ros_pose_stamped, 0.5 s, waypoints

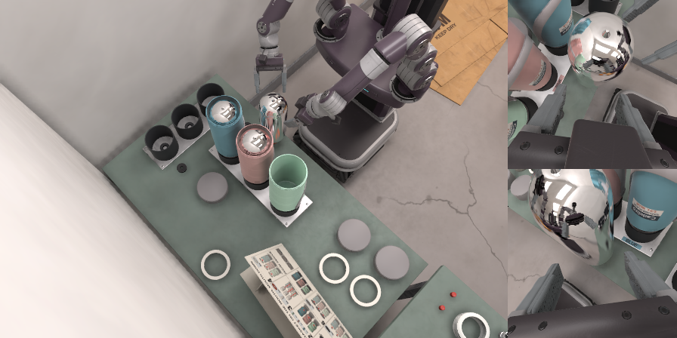R 423 -156 239, 43 49 -76, 69 -72 -7, 86. L 460 -6 287, 14 -51 -85, -97 -26 0, 72. Base. Camera 996 411 1574, -22 -27 -94, -71 70 -4
right_pose: {position: {x: 0.4230, y: -0.1556, z: 0.2391}, orientation: {x: -0.875, y: -0.339, z: -0.308, w: 0.158}}
right_gripper: {position: 0.0857}
left_pose: {position: {x: 0.4603, y: -0.0065, z: 0.2873}, orientation: {x: 0.763, y: -0.585, z: 0.219, w: 0.166}}
left_gripper: {position: 0.0717}
base: {forward: 0.0000, left: 0.0000, turn_left: 0.000}

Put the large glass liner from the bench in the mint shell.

right_pose: {position: {x: 0.4617, y: -0.1726, z: 0.2658}, orientation: {x: -0.785, y: -0.539, z: -0.251, w: 0.172}}
right_gripper: {position: 0.0777}
left_pose: {position: {x: 0.4659, y: -0.0198, z: 0.2726}, orientation: {x: 0.758, y: -0.597, z: 0.205, w: 0.164}}
